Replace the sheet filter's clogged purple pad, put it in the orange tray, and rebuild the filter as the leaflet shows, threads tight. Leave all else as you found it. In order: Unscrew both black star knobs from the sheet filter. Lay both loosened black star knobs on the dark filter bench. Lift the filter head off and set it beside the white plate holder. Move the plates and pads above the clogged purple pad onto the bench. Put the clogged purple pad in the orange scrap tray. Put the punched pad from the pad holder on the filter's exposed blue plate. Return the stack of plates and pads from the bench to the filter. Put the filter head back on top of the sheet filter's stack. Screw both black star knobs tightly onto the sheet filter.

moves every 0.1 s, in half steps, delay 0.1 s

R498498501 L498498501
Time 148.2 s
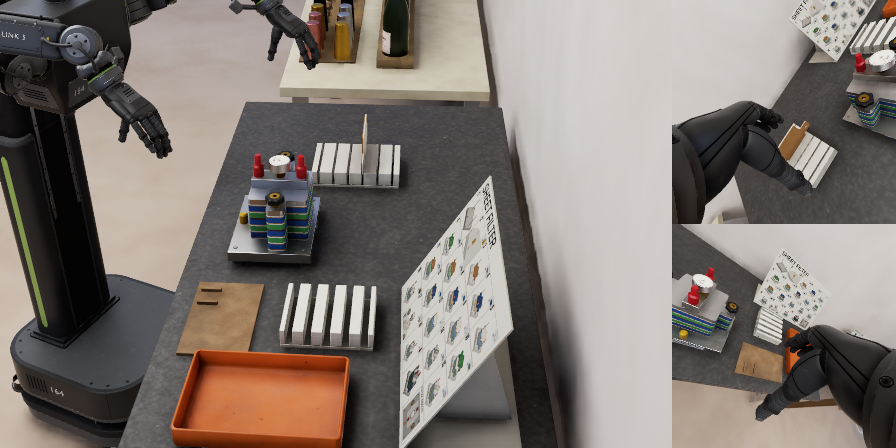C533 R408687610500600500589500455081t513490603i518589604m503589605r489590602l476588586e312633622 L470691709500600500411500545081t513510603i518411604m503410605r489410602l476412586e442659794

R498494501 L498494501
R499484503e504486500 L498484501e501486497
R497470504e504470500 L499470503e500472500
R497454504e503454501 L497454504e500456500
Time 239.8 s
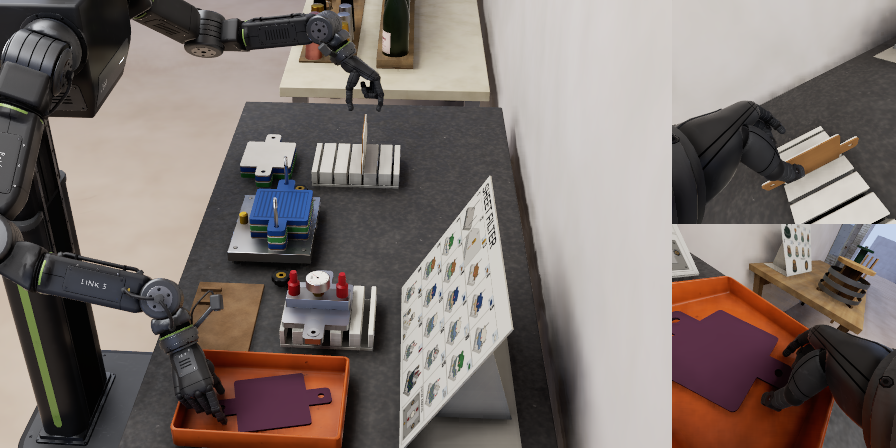C533 R446761519537593506516500401039t513503604i513573605m505537562r491534554l482533548e353699550 L511723717497594466400500508034t512493605i512429605m505463562r492466555l482467550e417693754

Rt501519499i501483499
R498490501t500499499i500506500m500500501r500500501l500500501
R498470501t499491500r500500502l500500502
R498442501t499488500i499514500
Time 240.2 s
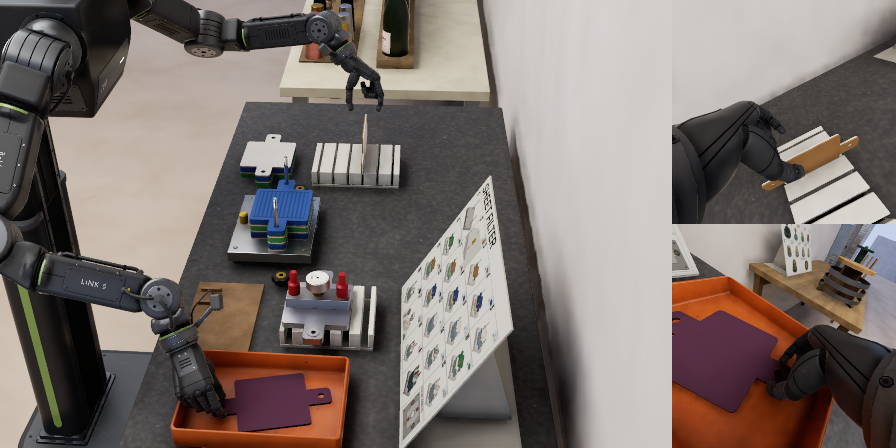C533 R446760519537593506516500401019t514516604i513560605m505537560r492534553l482533548e353698550 L511723717497594466400500508034t512493605i512429605m505463562r492466555l482467550e417693754

R500414500t499495500i499505500e488462468
R502396513500494500500t500499500i500501500e485452463
R503390532501486497500t500501500e481446463
R505400558504474494500
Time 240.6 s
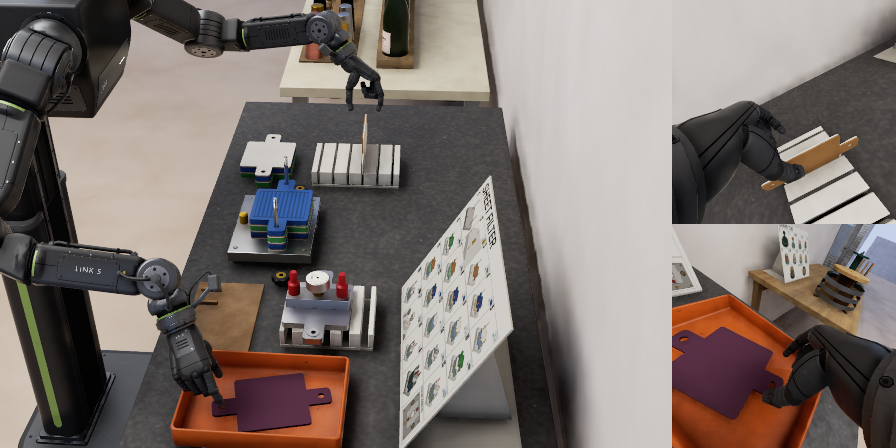C533 R446748519537593506516500401036t512506604i512572605m505537562r492534555l482533550e351693546 L511723717497594466400500508034t512493605i512429605m505463562r492466555l482467550e417693754

R506420578505464493500
R507440593507458492500
R509452597506456490500
R510456598506454490500e486472487
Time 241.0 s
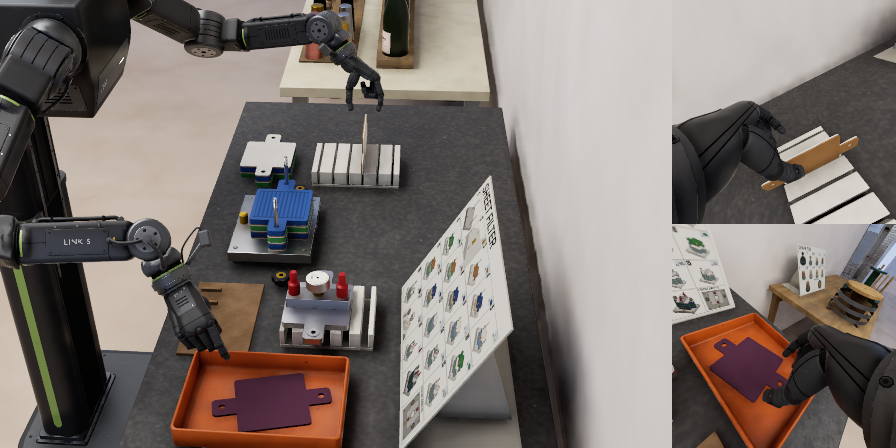C533 R447734530538591515533501406035t513507604i513572605m505537562r492534555l482533550e346686542 L511723717497594466400500508034t512493605i512429605m505463562r492466555l482467550e417693754

R509458601506454490500e492470484
R509460601506454490500e498470483
R510462603508454489500e505474484
R514466601509454491500e515474481
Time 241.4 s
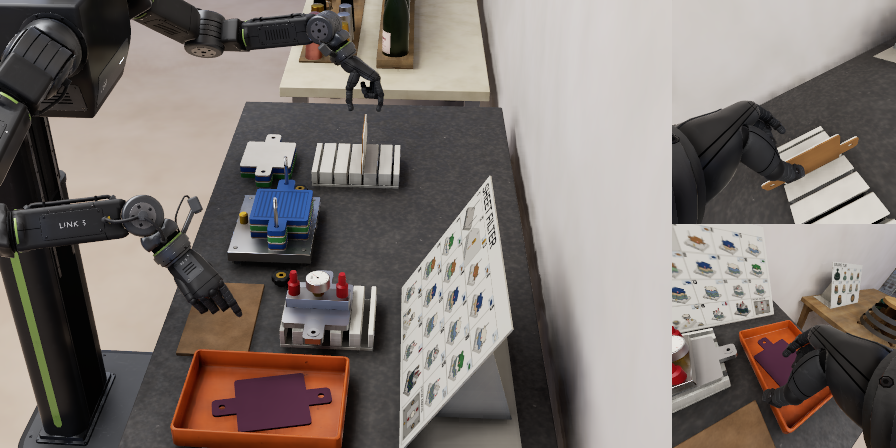C533 R449726547538589527556501417035t513507604i513572605m505537562r492534555l482533550e344682540 L511723717497594466400500508034t512493605i512429605m505463562r492466555l482467550e417693754

R516470602509454491500e525476478
R518478601509452491500e537476476
R522484604510452493500e548480475
R524492604511454495500e558484477
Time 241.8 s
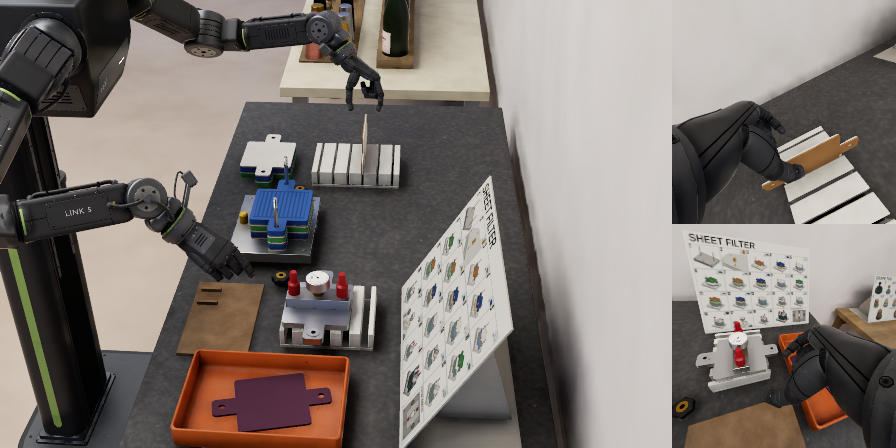C533 R451722563534586539574501432035t513507604i513572605m505537563r492534555l482533550e348678537 L511723717497594466400500508034t512493605i512429605m505463562r492466555l482467550e417693754

R526494604511454495500
R528498603511454495500
R530500602512454494500
R531502601511454495500
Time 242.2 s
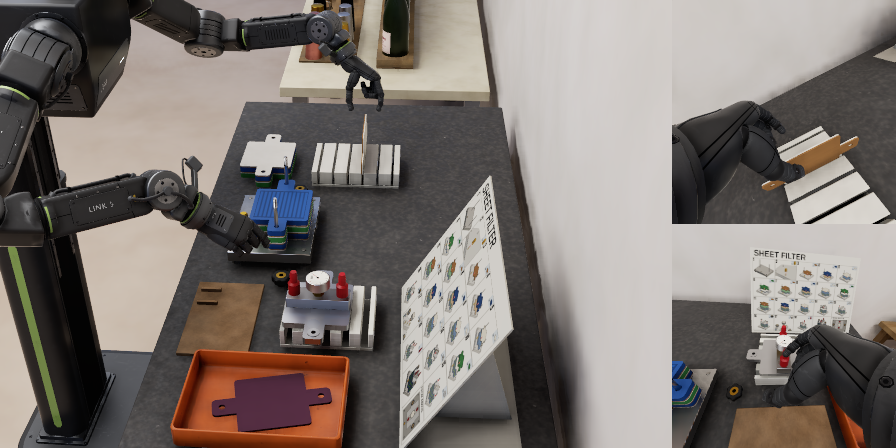C533 R456721583523582552590501457035t513507604i513572605m505537563r492534555l482533550e358677534 L511723717497594466400500508034t512493605i512429605m505463562r492466555l482467550e417692754

R530502597511456495500
R527502587509462495500
R521502572507468496500
R515500551505478497500
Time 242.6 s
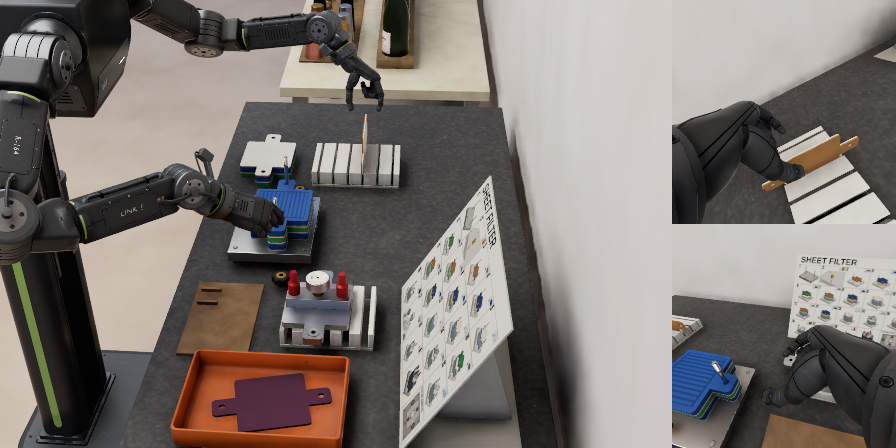C533 R461721599511578561598501481035t513507604i513572605m505537563r492534555l482533550e369683536 L511723717497594466400500508034t512493605i512429605m505463562r492466555l482467550e417692754

R507498528
R501498511502494499500
R499498503502498499500
hold
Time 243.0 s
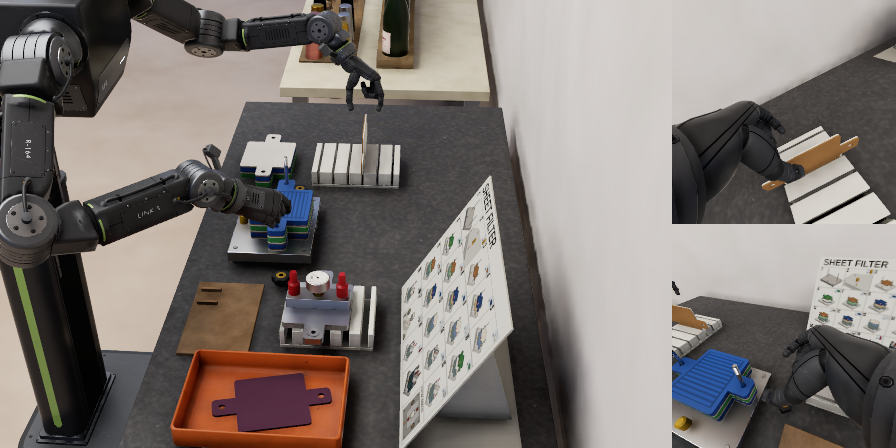C533 R463721606506577564600500491035t513507604i513572605m505537563r492534555l482533550e374686538 L511723717497594466400500508034t512493605i512429605m505463562r492466555l482467550e417692754

hold
hold
Lt501502501i501497501m500500504
Lt500507501i503491501m499496520
Lt500513500i505487500m499476537
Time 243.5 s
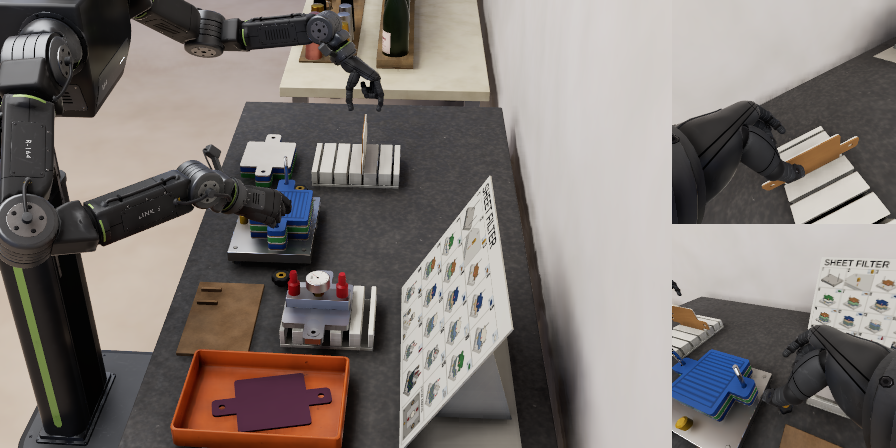C533 R463721606506577564600500491035t513507604i513572605m505537563r492534555l482533550e374686538 L511723717497594466400500508034t512493605i512429605m505463562r492466555l482467550e417692754

Lt500515498i505488499m500456537
Li505490498m501456522
Lm501468506
Lm501484500
